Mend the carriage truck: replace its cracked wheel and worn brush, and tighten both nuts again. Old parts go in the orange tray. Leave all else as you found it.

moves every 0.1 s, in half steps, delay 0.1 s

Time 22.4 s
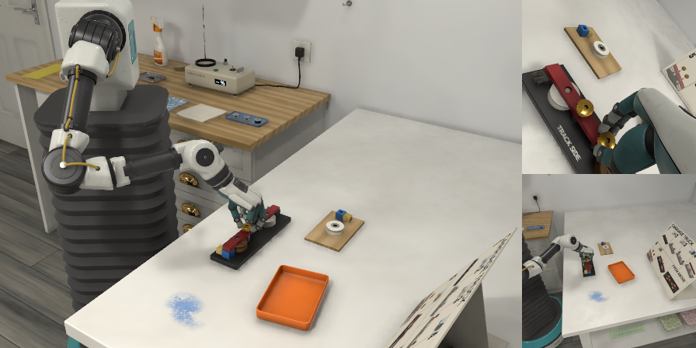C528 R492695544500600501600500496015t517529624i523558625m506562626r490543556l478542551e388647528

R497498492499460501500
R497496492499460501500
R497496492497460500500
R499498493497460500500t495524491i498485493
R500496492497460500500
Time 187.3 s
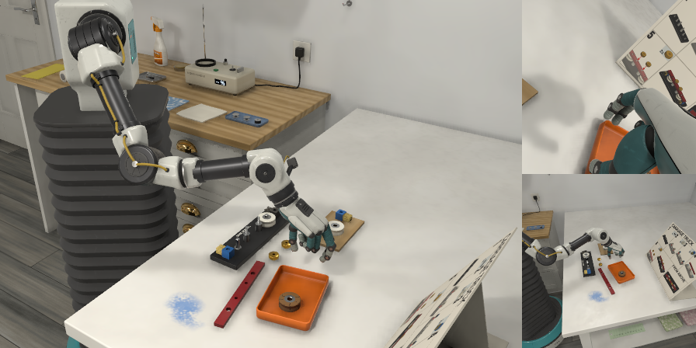C528 R531692518500600500590500456057t515511624i524583625m506583625r490540566l479539560e433655552

R540498596500508500500
R540498599500506500500
R537498599500506500500
R537496599500508500500
R535496593500508500500
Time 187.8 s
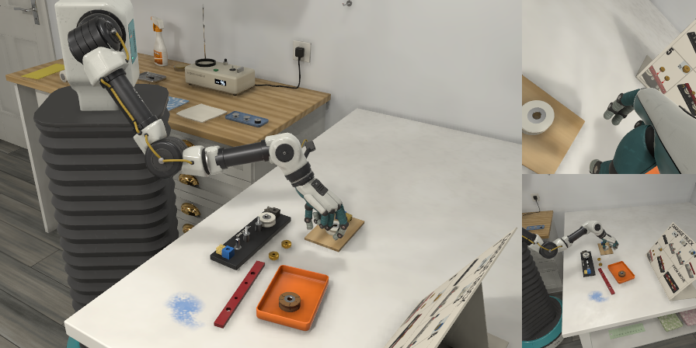C528 R541692541500600501587500451057t515511624i524583625m506583625r490540566l479539560e444657572

R529500573500506500500
R520504551
R517508537499502499500
R514510534499502499500
R510506524
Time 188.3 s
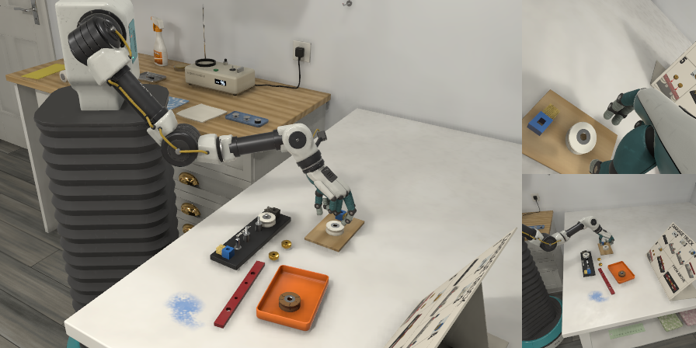C528 R548694555500600500585500447057t515511624i524583625m506583625r490540566l479539560e449655583

hold
hold
hold
hold
hold
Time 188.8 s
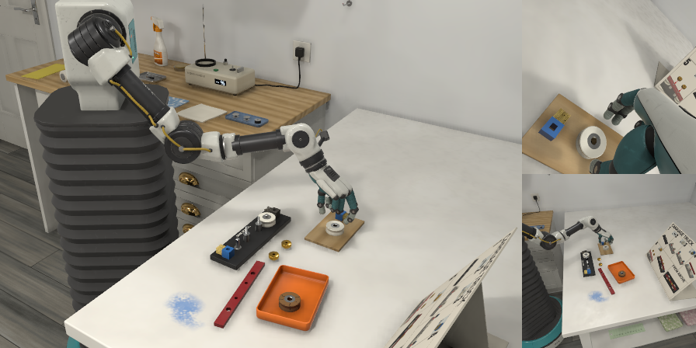C528 R549694557500600500585500447057t515511624i524583625m506583625r490540566l479539560e449655584

R497498500
hold
hold
hold
R500512500t500498500i500502500m500502500
R503526497
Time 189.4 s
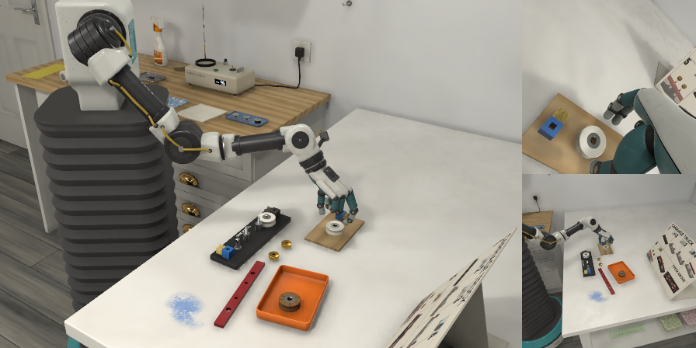C528 R549695557500600500585500447057t515511624i524583625m506583625r490540566l479539560e449655583

R501530499
R500522500
R499518501
R499518501
R500516503
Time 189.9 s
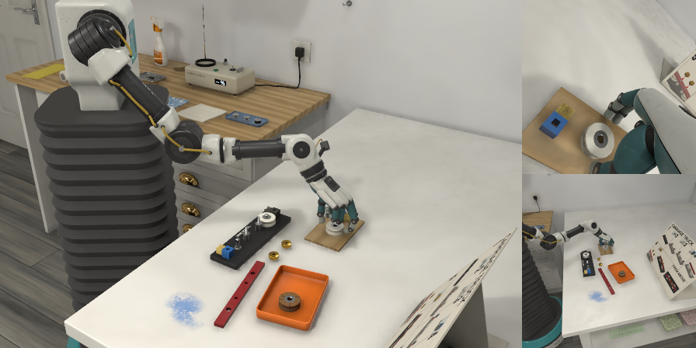C528 R550702556500600500585500447060t515509624i524584625m506584625r490540566l479539560e450655583

R499514504
R497508503
hold
hold
Rt500506500i500494500m500495500
hold
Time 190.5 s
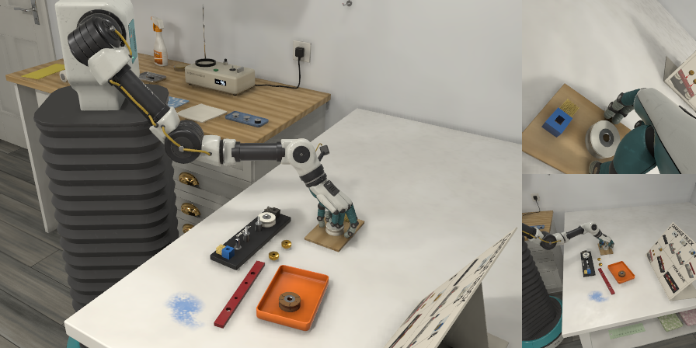C528 R550704557500600500585500447060t515509624i524584625m506585625r490540566l479539560e449655584

R499498501i500495500m500495500
Rt500504500i500495500m500495500
Rt500504500i500495500m500495500
Rm500495500
Rt500504500i500496500m500495500
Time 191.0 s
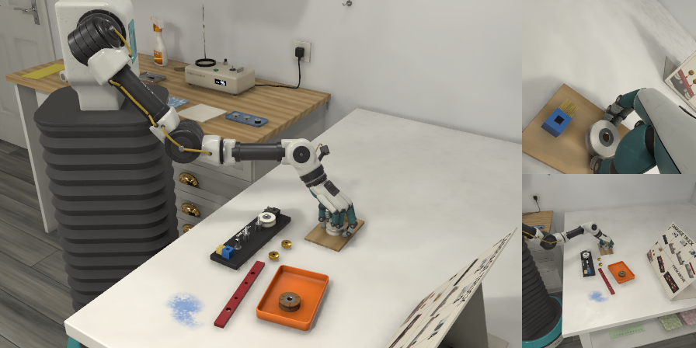C528 R550704557500600500585500447046t514515624i524575625m506577625r490540566l479539560e450655584

Rt501500500i500501500m500495500
Rm500495500
Rm500495500
R497494503t501506500i500498500m500498500
R497488503t501515498i499493499m500496498r500501498l500501498
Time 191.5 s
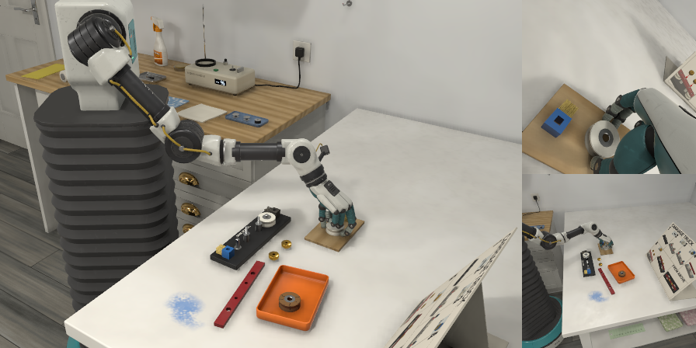C528 R550704556500600500585500447045t515514624i524576625m506572626r490540566l479539560e450655584

R497482503t501522496i499490499m500492497r500500497l501500497
R499478501t501522495i499490498m500490496r500500497l501500497
R499476501t501522495i499488498m499488497r500500497l501500497
R499476501r500500497
R491472497r500500497l500500498
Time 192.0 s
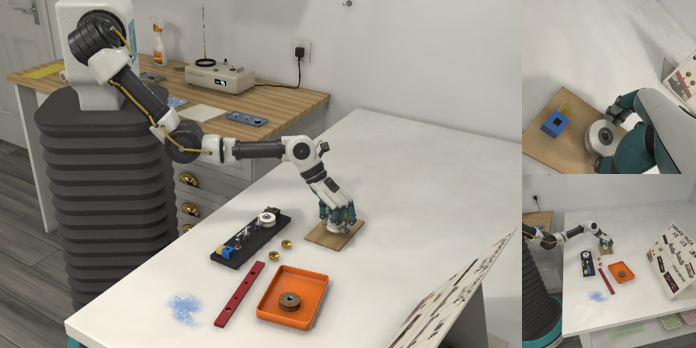C528 R550701557500600500585500447040t515518624i524574625m506572625r490540562l479539556e450655584

R477462492r500500497l500500498
R465456485
R459452482m500489496r500501498l500501498
R452462478
R443476472
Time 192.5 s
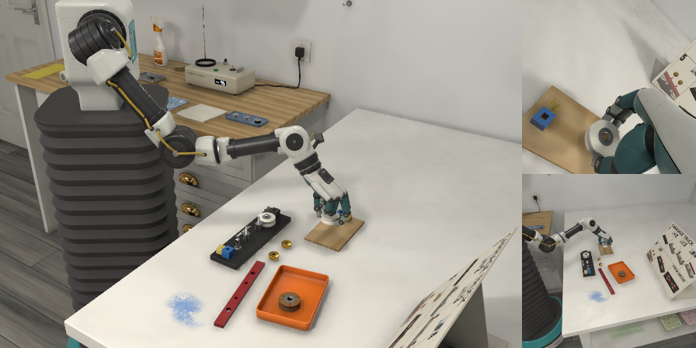C528 R543693553501600500585500447040t515518624i524574625m506572625r491541558l479540553e443659579

R435490469r499501499l500501499
R430496468
R430498468
R429496469t500522495r500501499l500501499
R426496469
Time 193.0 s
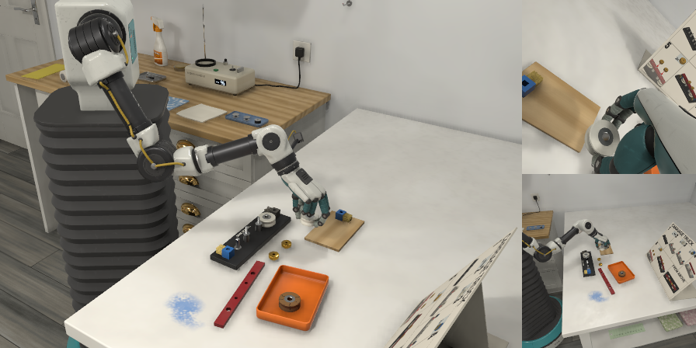C528 R528691546501600500585500447040t515518624i524574625m506572625r490542557l478541552e429665569

R426494469
R426496467
R426496469
R426496469
R428496471
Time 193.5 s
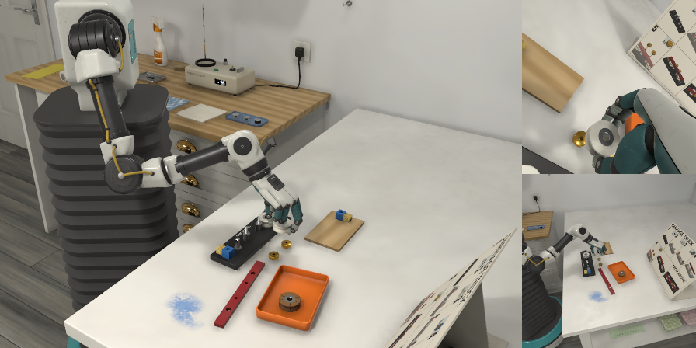C528 R510691538501600500585500447040t514518624i524574625m506572625r490542556l478542551e410664553

R429496469
R429496469
R436498482
R446502500
R455506517
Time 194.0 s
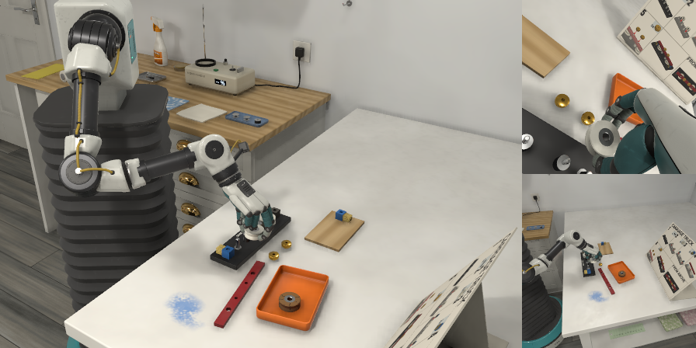C528 R494691531501600500585500447040t514518624i524574625m506572625r490542556l478542551e392653534

R459506521
R468508519
R482510510
R494510506t503522496r500501500
hold
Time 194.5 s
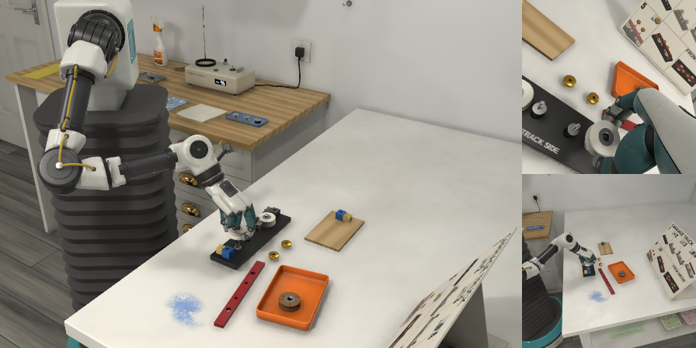C528 R486693534500600500585500447040t514518624i524574625m506572625r490542556l478542551e385651533

hold
hold
hold
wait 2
R504498504
hold
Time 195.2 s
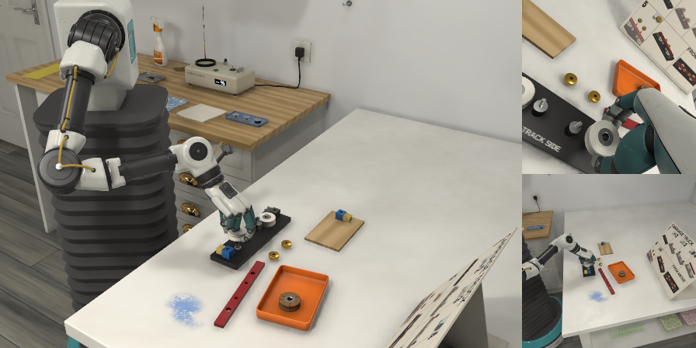C528 R486694535500600500585500447040t515518625i524574625m506571625r490543556l478542551e385652534

hold
hold
R499502501
R497504500
R499506499
R500504500
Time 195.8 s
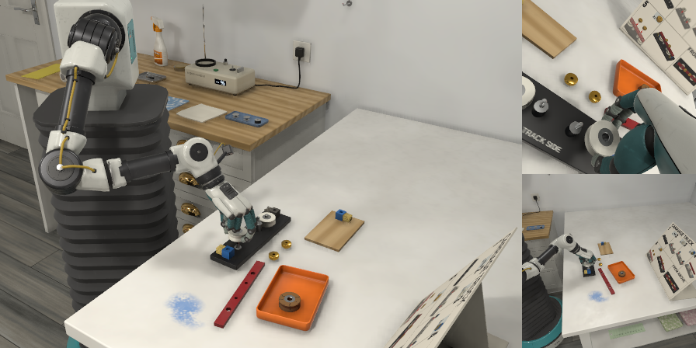C528 R486695534500600500585500447040t515518625i524574625m506571625r490543556l478542551e385652534

R501504501t501522495
R501504501
R501504501
R501504501
R501504501
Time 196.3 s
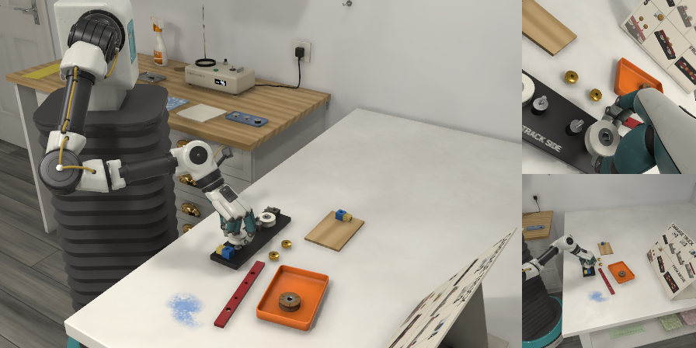C528 R486696534500600500585500447040t514518624i524574625m506571625r490543556l478542551e385653536

R501502501
R500502503
hold
hold
hold
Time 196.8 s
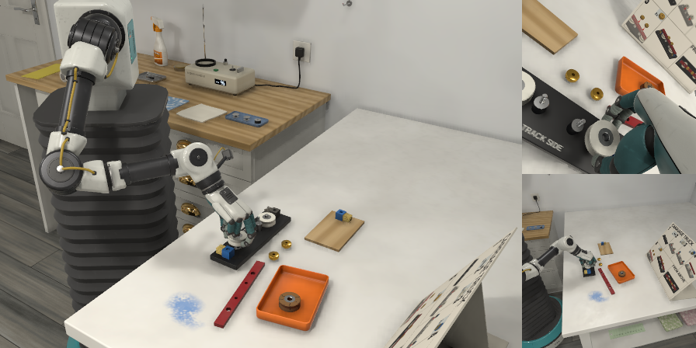C528 R486698534500600500585500447040t514518624i524574625m506571625r490543556l478542551e385654536

R500500503
R499502501
R499506501
R500506503
R500508503
R500506503
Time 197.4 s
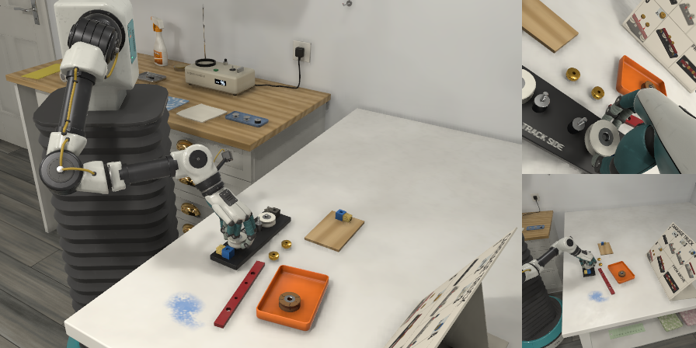C528 R486699534500600500585500447040t514518624i524574625m506572625r490543556l478542551e385655538

R500506503
R500506503
R500506503
R500506503
R500506503
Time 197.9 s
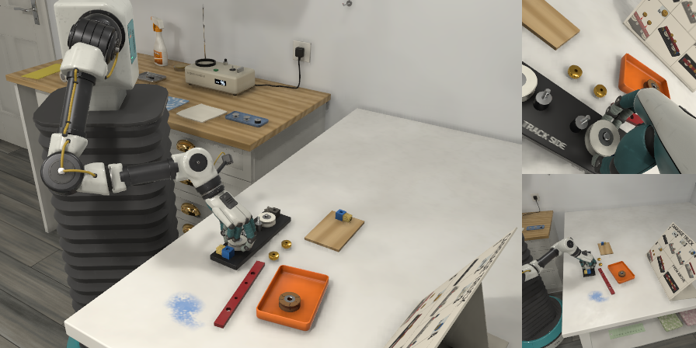C528 R486701534500600500585500447040t514518624i524574625m506572625r490543556l478542551e384656540

R500506503
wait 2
Rt500517497i499491498m500492498
Rt500506499i500497499m500497499
Rt500499500i500501500m500501500
Rt500497500i500503500m500503500
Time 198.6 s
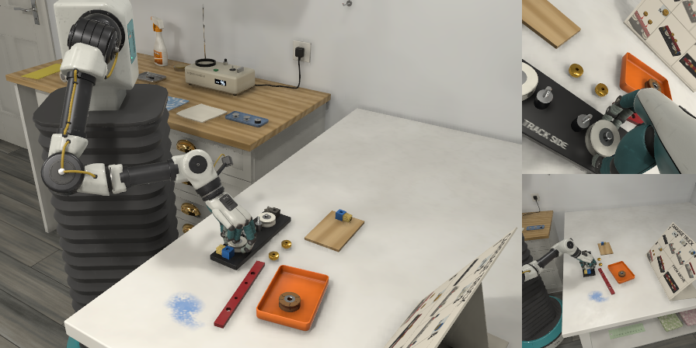C528 R486702534501600500585500447041t514517624i524574625m506572625r490543556l478542551e384657540

Rt500495500i500505500m500505500
Rt501491500i500509500m500511500r500498503l500498504
Ri500507500m500509500r500499503l500499503
Rt501495500i500503500r500498506l501498505
Rt500501500m501503500r500500504l500500503
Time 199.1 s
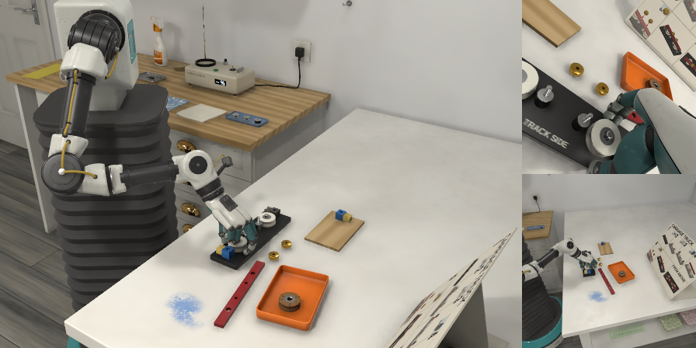C528 R486702534500600500585500447061t515508624i524584625m506583625r490542559l478541554e384657540

Rr500500504l500500503
Rr500500502l500500502
Rt500501500r500500502
Rr500499502l501499502
Rm500500501
R503492503m500499500
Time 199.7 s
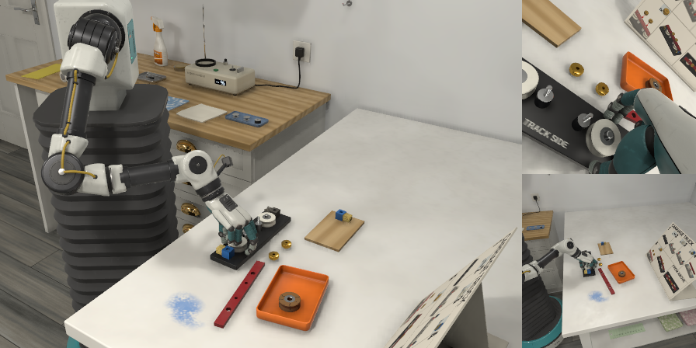C528 R486702534500600500585500447060t515510624i524583625m507585625r490540565l479539559e384657540

R501478501r500500501
R501466501
R501462501
R501458504
R504448510
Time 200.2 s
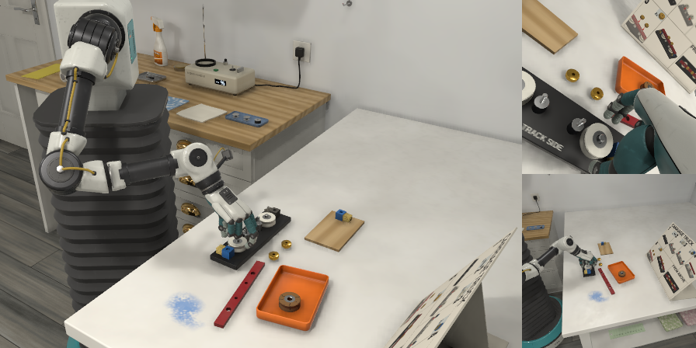C528 R486696534501600500585500447059t515510624i524583625m507584625r490540566l479539559e385653535

R511452523
R523472539
R533490555
R539498563
R539498566
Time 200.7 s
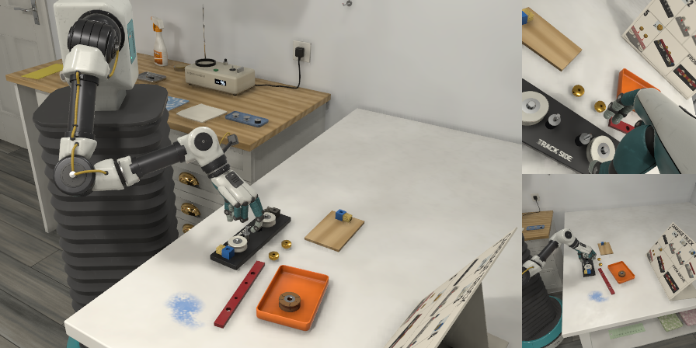C528 R491690543500600500585500447059t515510624i524583625m507584625r490540566l479539559e393663549

R537498565
R534496562
R536498561
R534498562
R534498565
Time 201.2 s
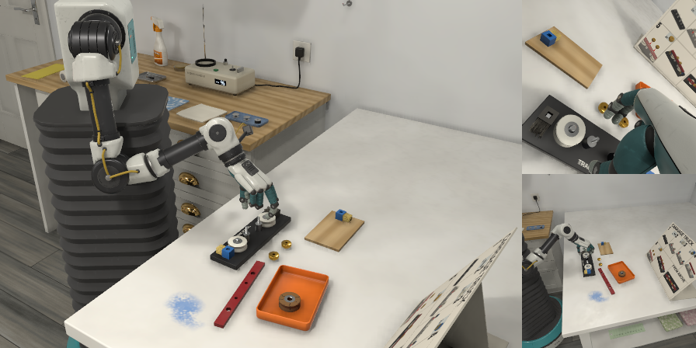C528 R500690558500600500585500447059t515510624i524583625m507584625r490540566l479539559e406673576

R532498565
R532500565
R529506556
R524516541
R514518523
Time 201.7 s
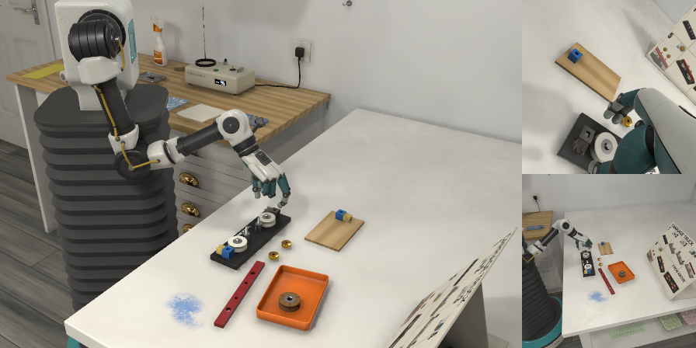C528 R507691572500600500585500447059t515510624i524583625m507584625r490540566l479539559e413672595

R507510510
hold
hold
hold
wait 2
R496498501
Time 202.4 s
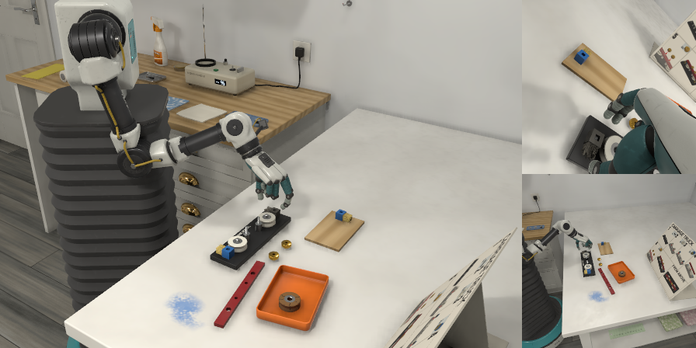C528 R509693573500600500585500447059t515510624i524583625m507584625r490540566l479539559e414672596

hold
hold
hold
R500504503
R500512503t500506500i500497500m500497500r500500499
R499520501t500503500i500498500r499500500
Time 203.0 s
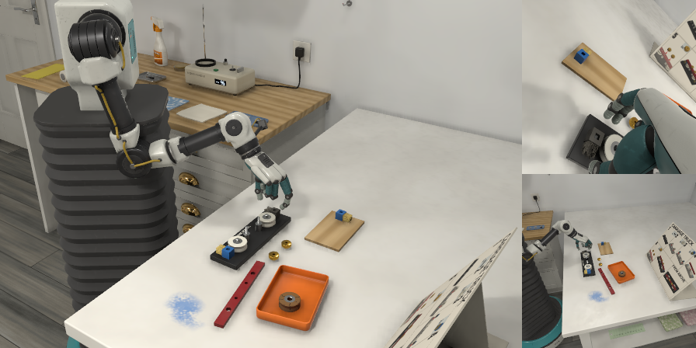C528 R508694573500600500585500447059t515510624i524583625m507584625r490540566l479539559e413672596

R499520501t500508500i500496500m500496500r500500499
R499520501t500499500i500499500m500499500r500500501
R499520501i500501500
R499520501i500501500m500501500
R499518501
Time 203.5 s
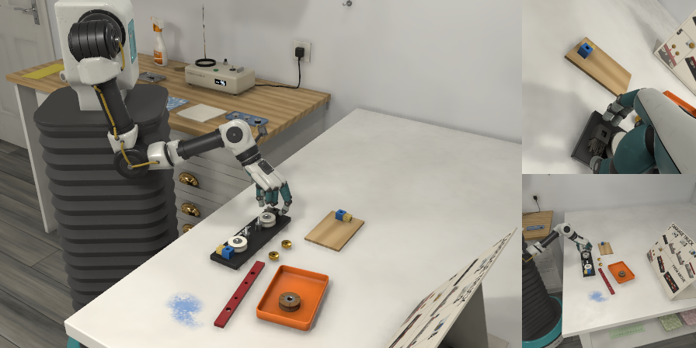C528 R508699573500600500585500447053t515513624i524581625m507581625r490540566l479539559e411673595

R499510501
hold
hold
hold
Rt500505500i500495500m500495500
hold
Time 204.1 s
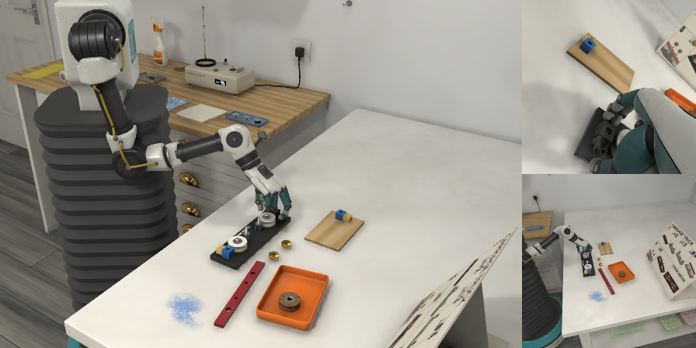C528 R508701572500600500585500447052t515513624i524580625m507580625r490540567l479539559e410673595

Rt500505500i500495500m500495500
Rt500504500i500495500m500495500
Rt500504500i500495500m500495500
Rt500504500i500495500m500495500
Rt500499500i500499500m500498500
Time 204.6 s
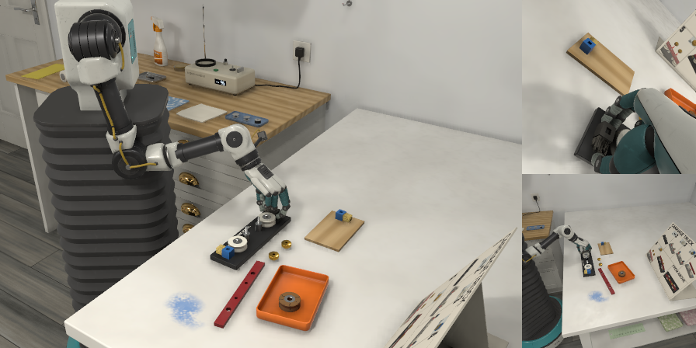C528 R508701572500600500585500447039t515519625i524572625m507572625r490540567l479539559e410673595

Rt500505499i500499500r500500499
R500498503t501510498i499497499m499497498r500500497l500500498
Rt501514497i499494499m499495498
Rm500494498r500500497l501500497
Ri500493499m500493499r500500497
Rr500500497l501501498
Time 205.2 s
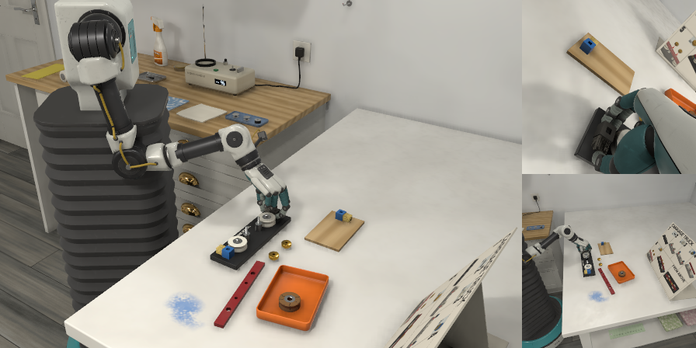C528 R508702573500600500585500447037t515521624i523572625m506572625r490540563l479539557e410673595

Rr500500497l500500498
hold
Rm500494498r500500497l500500498
R499494501
R499488501
R499484501r500501498l500501498
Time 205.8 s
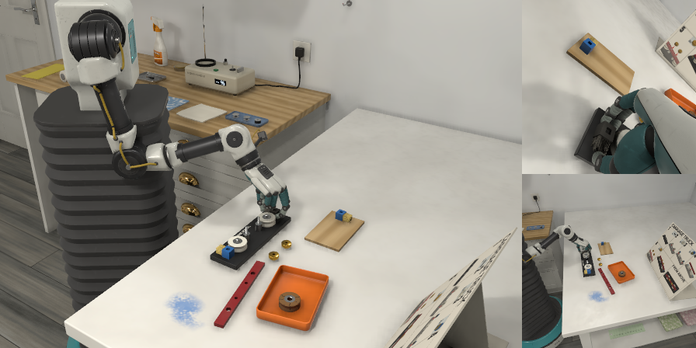C528 R508701573500600500585500447037t515520624i524572625m507572625r490540558l479540553e410673595

R499484501
R499486501
R500486503i499494499r499501499l500501499
R500486503
R500486503
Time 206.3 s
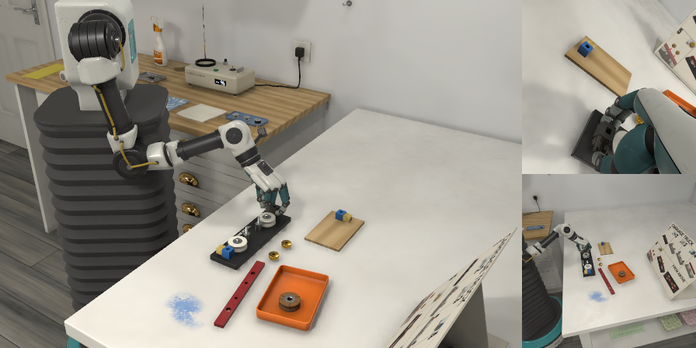C528 R508698572500600500585500447037t515520624i524572625m507572625r490541556l478541551e411673596

R499486501r500502499
R499486501
R499486501
R500486503
hold
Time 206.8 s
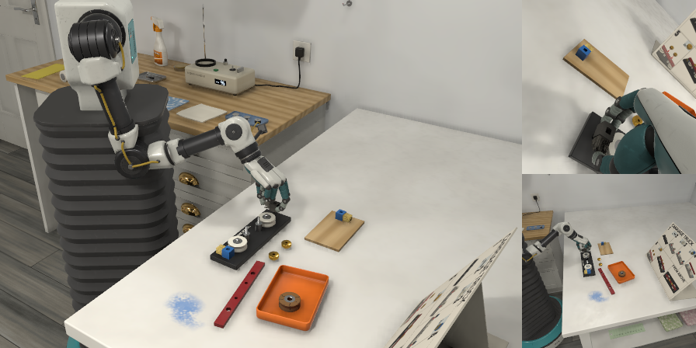C528 R508696572500600500585500447037t515520624i524572625m507572625r490543555l478541550e412673596

hold
hold
R506480494
R513466484
R517470466500498500500
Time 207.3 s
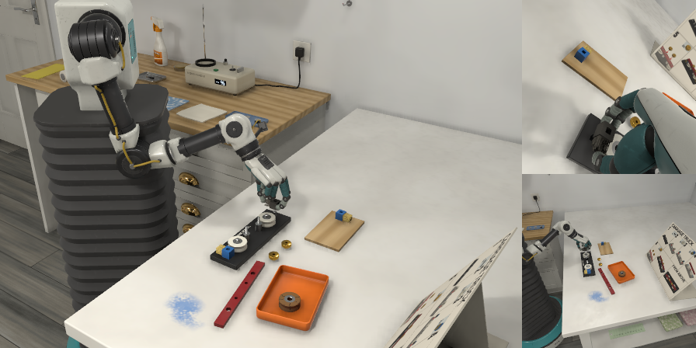C528 R509692571500600500585500447037t515520624i524572625m507572625r490543555l478541550e414672594

R517488449500496500500
R514496435500494500500
R514494432500494500500
R512492433500494500500
R512492436500494500500
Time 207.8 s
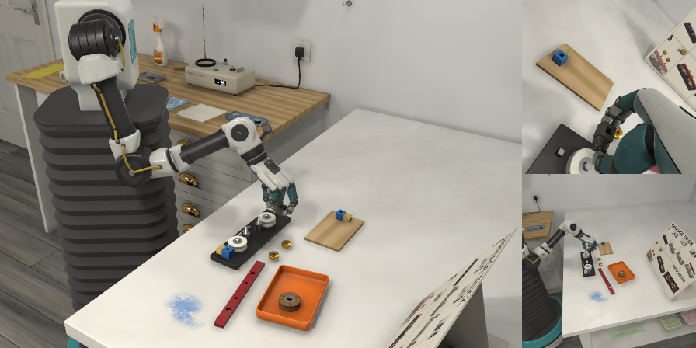C528 R513691556500600500587500451037t515520624i524572625m507572625r490543555l478541550e417670576

R511492435500494500500
R511494432500494500500
R511496426500494500500
R512500422499494499500
R514502421499494499500
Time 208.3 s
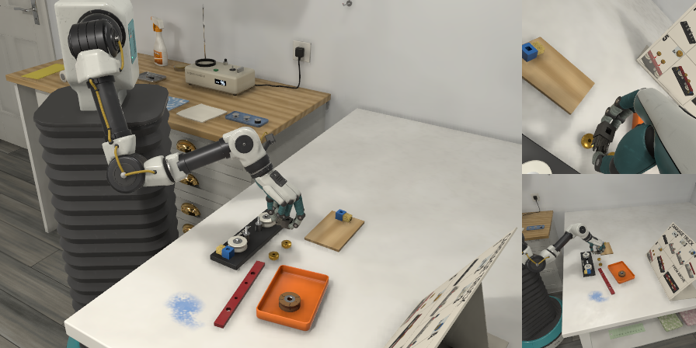C528 R516690539500600500589501455037t515520624i524572625m507572625r490543555l478541550e417664556

R514504421500494500500
R515502422500494500500
R515502422499494499500
R514502421499494499500
R514500421499494499500
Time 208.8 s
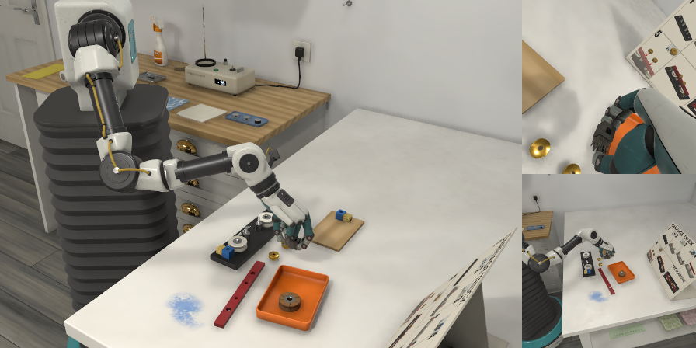C528 R520692520500600500592501460037t515520624i524572625m507572625r490543555l478541550e419656542

R514500421500494500500
R512504425500494500500
R511518438
R510532453499498499500
R505534475
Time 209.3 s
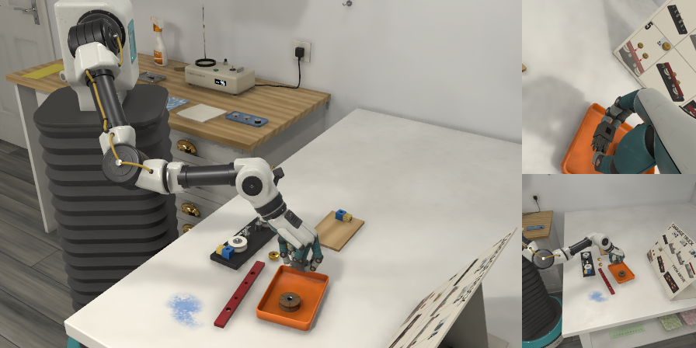C528 R523696503499600501593501464037t515520624i524572625m507572625r490543555l478541550e424650538

R503526491
R499522501
R497520503
R497514503
R499508501
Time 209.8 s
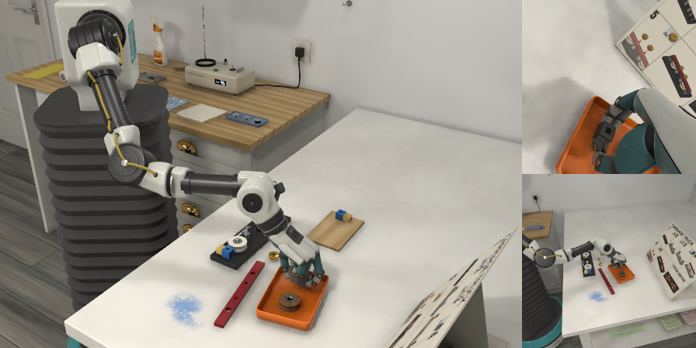C528 R523702501500600500593500464036t515520624i524572625m507572625r490543555l478541550e426651540

R500504503t500512498
R499504501
hold
hold
hold
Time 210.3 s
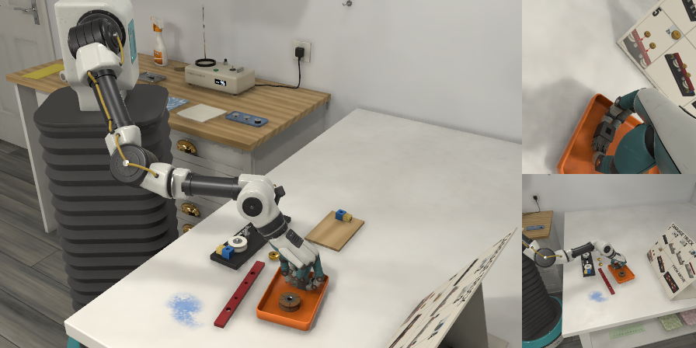C528 R523704501500600500593500464037t515520624i524572625m507572625r490543555l478541550e426651541

Rt500506499i500497499m500497499
Rt501500500i500500501m500499500
Rt500498500i500502500m500502500
Rt500496500i500504500m500504500
Rt500494500i500508499m500509500r500499502l500499501
Rt500495500m500507500r500496503l500499503
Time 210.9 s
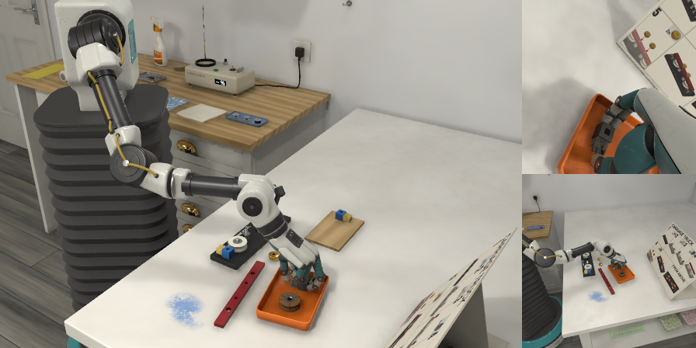C528 R523704501500600500593500464046t515515624i524577625m507577625r490543556l478541551e426651541

Rt500498500i500504500r500499505l501498506
Rr500499504l500500504
Rr500500506l500500502
Rl500500502
Rr500500504
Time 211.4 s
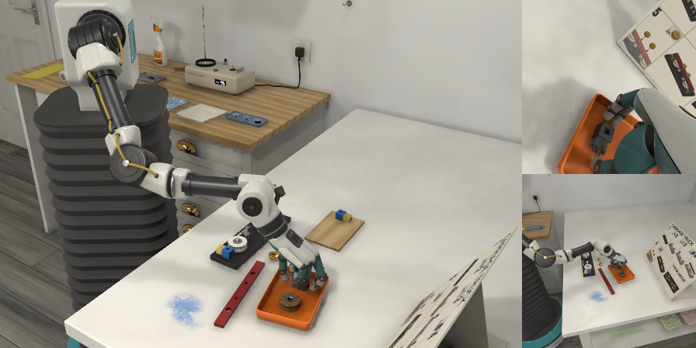C528 R523704501500600500593500464052t515513624i524581625m507581625r490540564l478540556e426651541

hold
Rl500500502
R500494503
R499484501
R499472501l501499501
R496464501
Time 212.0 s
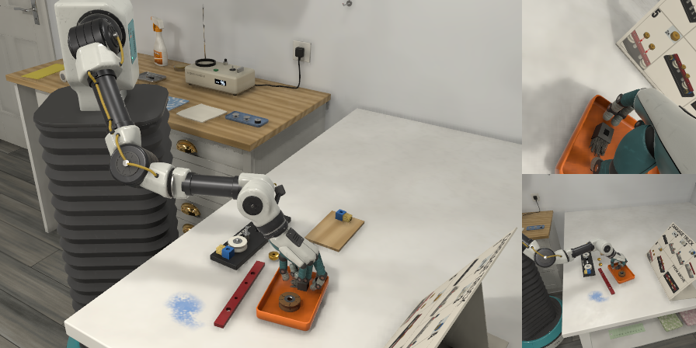C528 R523702501500600500593500464052t515513624i524581625m507581625r490540566l478539559e426651540

R497462506
R503456517500496500500
R510454532500490500500
R517464551499482501500
R522480563497476500500
